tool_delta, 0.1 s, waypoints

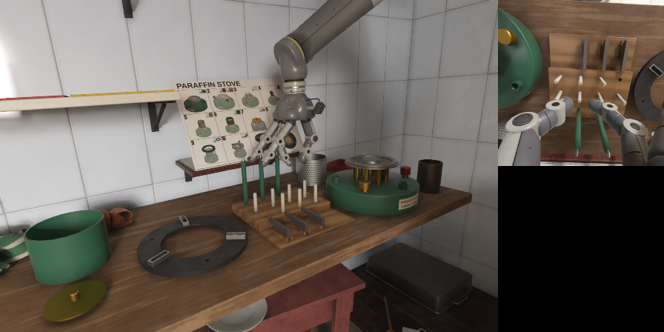R 122 182 760, 0 100 0, -88 0 -48, 23, tips 0 -24 176, 30 125 157, 0 22 178, -30 125 157. Base. Camera 355, -2 25 97, 100 6 0

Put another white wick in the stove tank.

R493551508494499500501t500500500i500499500m500500500r500499500
